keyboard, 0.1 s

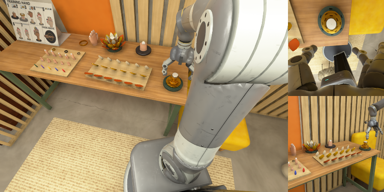R 186 517 489, 7 100 -4, 95 -8 -32, 113, tips 0 -73 176, 30 124 157, 0 64 178, -30 125 157. Base. Head -10 56. Camera 683, 0 83 56, 100 0 0

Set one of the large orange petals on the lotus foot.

> a11 f1 w2 q4 l1 x17 thumb 0 3 0 middle 0 -4 0
